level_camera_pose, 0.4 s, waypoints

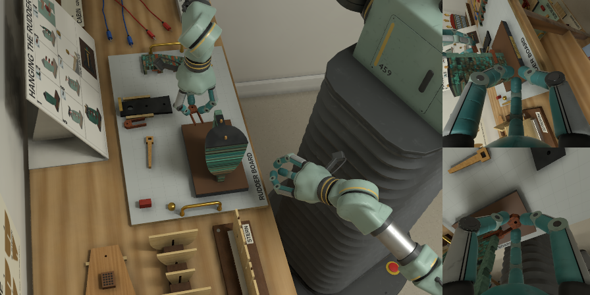R 32 1096 896, -1 100 -1, 71 1 70, 21, tips 0 -20 146, 13 7 144, -17 9 146. L 238 1115 732, -55 55 63, 79 60 16, 9, tips 0 12 146, 11 -6 147, -11 -6 147. Base. Camera 1215, 7 81 58, 100 -9 0
R508774474499600499571501570021t500500500i500500500m500500500 L560779433445555563579560516009t500500500i500500500m500500500 B500500500

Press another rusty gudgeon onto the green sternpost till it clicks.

R519774473500600500586500551006t500505498i499499499m505495497 L559779433445555563579560516009t500501500
